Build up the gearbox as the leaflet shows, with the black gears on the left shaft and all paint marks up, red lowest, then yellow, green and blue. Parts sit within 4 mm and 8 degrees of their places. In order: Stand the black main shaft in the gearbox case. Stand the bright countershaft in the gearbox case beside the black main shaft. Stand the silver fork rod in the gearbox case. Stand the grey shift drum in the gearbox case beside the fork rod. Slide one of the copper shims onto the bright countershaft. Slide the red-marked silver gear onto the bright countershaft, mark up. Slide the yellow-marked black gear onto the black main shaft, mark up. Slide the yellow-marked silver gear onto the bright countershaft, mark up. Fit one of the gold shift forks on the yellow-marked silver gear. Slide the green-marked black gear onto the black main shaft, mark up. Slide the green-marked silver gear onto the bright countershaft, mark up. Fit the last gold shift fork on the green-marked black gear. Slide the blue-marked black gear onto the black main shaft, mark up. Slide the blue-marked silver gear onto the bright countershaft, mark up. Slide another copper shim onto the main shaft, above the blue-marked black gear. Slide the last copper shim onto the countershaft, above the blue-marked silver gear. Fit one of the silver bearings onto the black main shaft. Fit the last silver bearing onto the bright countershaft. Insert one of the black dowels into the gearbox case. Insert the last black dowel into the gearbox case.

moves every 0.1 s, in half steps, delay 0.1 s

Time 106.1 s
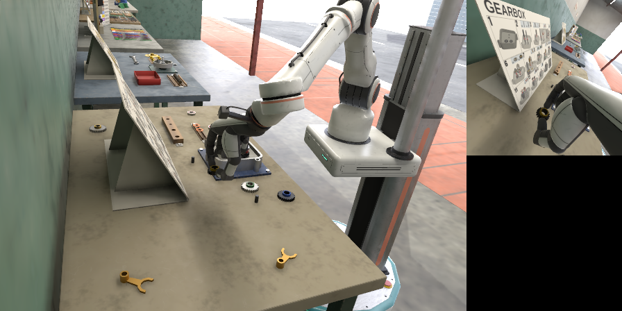C527 R502612448482598495461498592016t525541654i525592657m509564589r485562579l469559572e587512500

R537464585504538499500
R537464587504538499500t502519493i503482492
R539464584504538499500
R537464585504536501500
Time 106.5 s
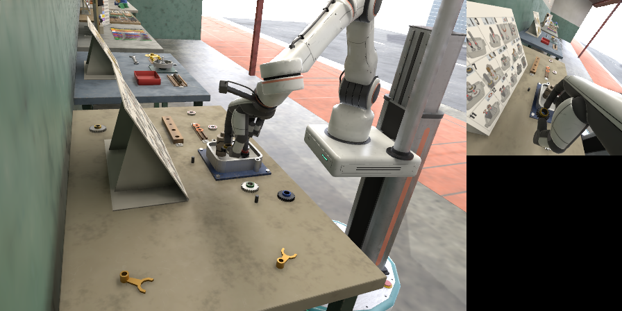C527 R510605466481598501488497599016t525541654i525592657m509564589r485562579l469559572e590505508

R537462585504538501500
R537464585504538499500
R536474583504538499500
R534486582504536499500
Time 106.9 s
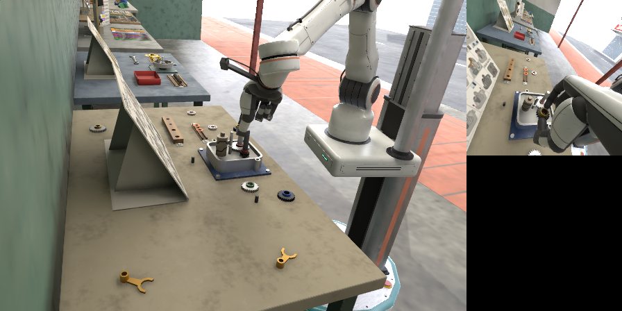C527 R517598481481598506511496599015t525541655i524592657m509564589r485562579l469559572e594499517

R529510566504530499500
R521530550504522499500
R511538528503512497500
R506530511501504497500
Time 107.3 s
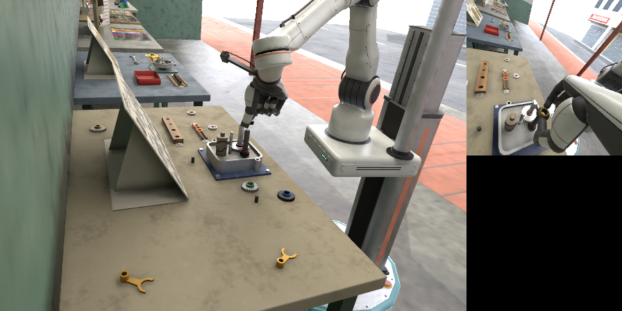C527 R524599498483598512536495593015t525541655i524592657m509564589r485562579l469559572e595497523

R503518503
Rt501516493i503483492
Rt501515494i503484493
Rt501511496i502488495m500501499r500500499l500500499
